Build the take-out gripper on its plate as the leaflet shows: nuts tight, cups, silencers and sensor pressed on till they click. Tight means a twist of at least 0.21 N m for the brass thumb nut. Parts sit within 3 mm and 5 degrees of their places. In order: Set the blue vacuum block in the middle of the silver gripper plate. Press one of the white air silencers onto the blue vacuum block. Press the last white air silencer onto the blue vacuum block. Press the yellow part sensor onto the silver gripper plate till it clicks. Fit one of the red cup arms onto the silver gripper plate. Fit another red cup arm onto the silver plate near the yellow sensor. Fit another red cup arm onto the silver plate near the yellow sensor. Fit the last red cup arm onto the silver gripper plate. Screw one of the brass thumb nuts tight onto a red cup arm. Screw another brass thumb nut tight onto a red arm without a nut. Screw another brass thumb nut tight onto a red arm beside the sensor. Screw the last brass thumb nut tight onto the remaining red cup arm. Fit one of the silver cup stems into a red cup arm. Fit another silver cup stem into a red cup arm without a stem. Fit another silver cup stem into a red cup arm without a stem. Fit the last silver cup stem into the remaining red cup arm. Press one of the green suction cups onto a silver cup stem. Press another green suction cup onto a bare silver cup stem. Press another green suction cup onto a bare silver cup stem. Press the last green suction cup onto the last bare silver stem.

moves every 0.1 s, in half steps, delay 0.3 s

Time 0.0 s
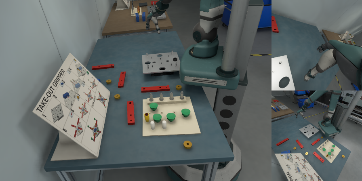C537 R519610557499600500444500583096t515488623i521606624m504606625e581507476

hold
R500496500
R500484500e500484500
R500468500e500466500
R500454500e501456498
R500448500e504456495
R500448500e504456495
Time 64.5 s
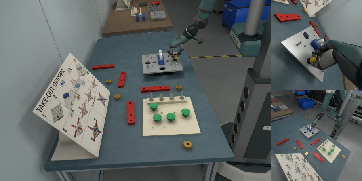C537 R548638515495597523400495499012t513532624i525558625m506559625e611505497

R501504498t501509498i499496499m500496499
Rt500499500i500501500m500501500
Rt500497500i500503500m500503500
Rt500496500i500505500m500505500
Rt502492500i500510500m500509500
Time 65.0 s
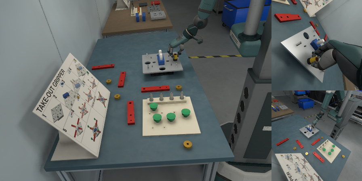C537 R548637515495597523400495499013t512531624i525559625m506560625e611505497

Rt502495500i499508500m500509500
Rm500505500
R500494500t501496500i499505500m500505500
R494464500498502499500t501485500i499516500m500515500
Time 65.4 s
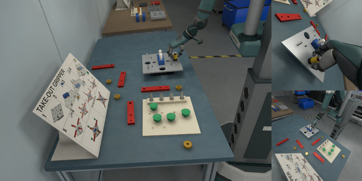C537 R548638514495597523400495499027t513525624i525566625m506567625e611506497

R483432501495504496500t501481500i500519500m500518500
R458420500491506490500i500515500m500514500
R436428501487508487500
R426436500486510485500
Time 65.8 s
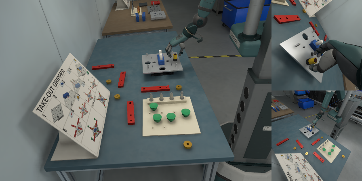C537 R547633514496597522400496500049t515515624i524579625m506579625e613504497

R432442500486510485500
R460462499
R485486499
hold
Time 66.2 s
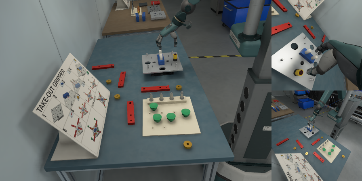C537 R535619514506599513400506506070t515504624i524589625m506589625e618499494

hold
R502500501500502500500
hold
R501500498500500500500 B502500501
B507500507
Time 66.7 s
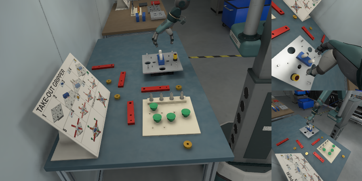C537 R532616514509599511401508507070t515504624i524589625m506589625e617500494

B514500516
B522501527
B530501536
R500500500 B538501543
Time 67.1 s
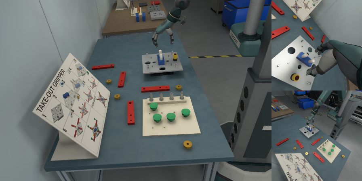C537 R531616514509599511401508507070t515504624i524589625m506589625e617499495

R500500500 B544502550
B551503559
B556503565
B561504569
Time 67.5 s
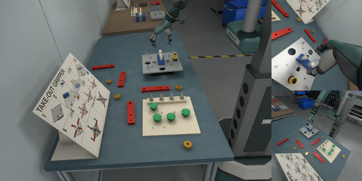C537 R528616513508599512400508496070t515504624i524589625m506589625e616500502

R500500500 B565505575
B569505578
B571505579
B574506582
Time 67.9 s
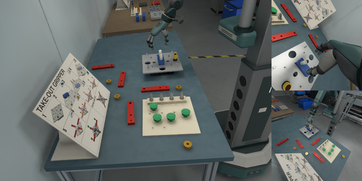C537 R523616509505599513403508477070t515504624i524589625m506589625e612500515

B575506585
B574506584
B573506583
B573506582
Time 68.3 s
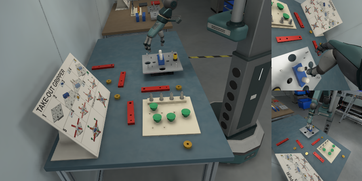C537 R518616504502599514411508454070t515504624i524589625m506589625e602499531

B570505578
B567505575
B562505571
B558504566
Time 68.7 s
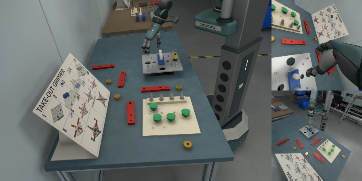C537 R514616498499599514425508434070t515504624i524589625m506589625e589499544

B553504558
R500500500 B547503551
B540503544
B532502535
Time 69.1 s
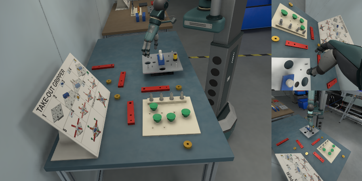C537 R511616492496599513440508420070t515504624i524589625m506589625e576499553

R500500500 B525502527
B518501518
B510501510
hold
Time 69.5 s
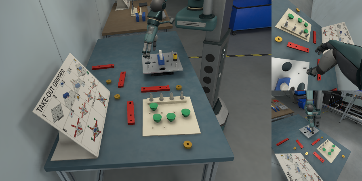C537 R511616488494599513451508413070t515504624i524589625m506589625e566500557

hold
hold
R499500502
hold
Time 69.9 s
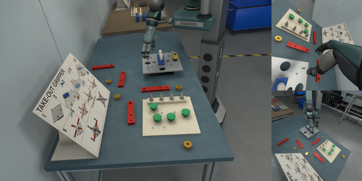C537 R509616488494599513453508412070t515504624i524589625m506589625e562500559

hold
hold
hold
hold
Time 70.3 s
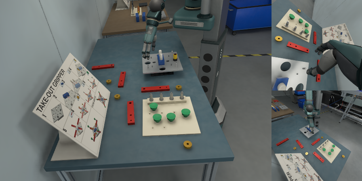C537 R510616488494599513453508412070t515504624i524589625m506589625e562500559

R491528470503504492500 B500500500
R481556437507508485500
R476574416511510480500
R475574413511512480500
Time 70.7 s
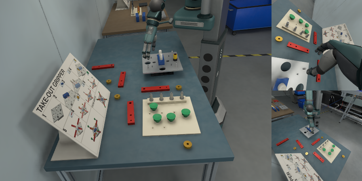C537 R510616488494599513453509412070t515504624i524589625m506589625e562500558

R477574418510514482500
R478576423510512484500
R485578444506508489500
R493574472501504496500
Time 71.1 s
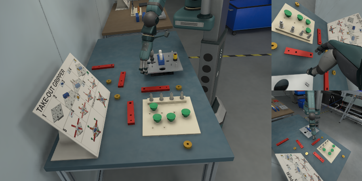C537 R506631471509597521448523417070t515504624i524589625m506589625e554516544

R498544493498502499500
R501516498
hold
hold
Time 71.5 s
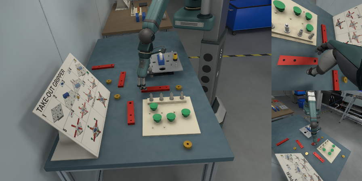C537 R503646462517595525446530421070t515504624i524589625m506589625e549536534

R499498502500500500500
hold
hold
hold
R501520503
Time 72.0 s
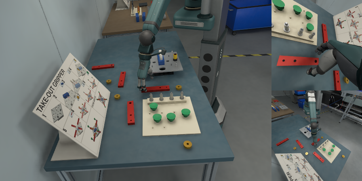C537 R503647461517596524446530422070t515504624i524589625m506589625e548538533

R501540509
R500538523500502500500
R500520538500504500500
R500504549500506500500
R503500546499504502500
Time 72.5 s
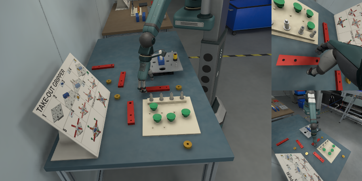C537 R503651462517595524446530422070t515504624i524589625m506589625e548540533

R506500519496496505500
R511500493494486511500
R516500484491480514500
R522502491490476518500
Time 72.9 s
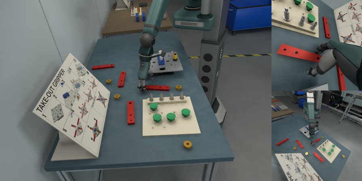C537 R503653471517596523443529423070t515504624i524589625m506590625e547535535

R525504494490476518500
R525504494490476518500
R525506494490478518500
R525506494489478520500
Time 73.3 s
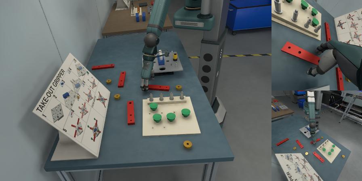C537 R506654469505598519451519415070t515504624i524589625m506589625e549533535

R527506494491478520500
R525506494492480518500
R516504497494488513500
hold
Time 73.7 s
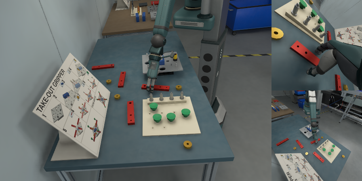C537 R510655467489599511464507407070t515504624i524589625m506589625e552530534

hold
hold
hold
R501502496503498499500t500507500i500494500m500495500
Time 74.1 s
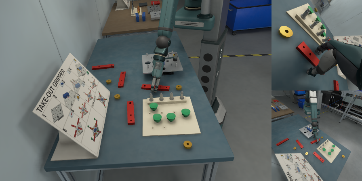C537 R513656466479598505473499404070t515504624i524589625m506589625e554530534

R500504494
R500504494t500507500i500494500m500495500
Rt500505500i500494500m500495500
Rt500504500i500495500m500495500
Rt500504500i500495500m500495500
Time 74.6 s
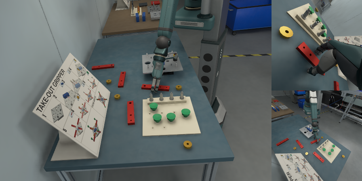C537 R513656466479598506474501403062t515509624i524585625m506586625e554531533

Rt500504500i500495500m500495500
Rt500504500i500495500m500495500
Rt500504500i500495500m500495500
Rt500504500i500495500m500495500
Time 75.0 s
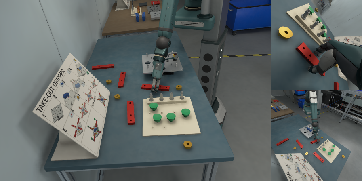C537 R514656465479598506474500404051t515514624i524580625m506580625e554531533

Rt500504500i500495500m500495500
Rt500504500i500495500m500495500
Rt500504500i500495500m500495500
Rt500504500i500495500m500495500
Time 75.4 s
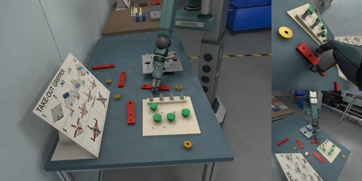C537 R514656465479598506474500404041t515518624i524575625m506574625e554531533

Rt500499500i500495500m500495500
R499502502i500495500m500495500
Ri500495500m500500499
Ri500495500
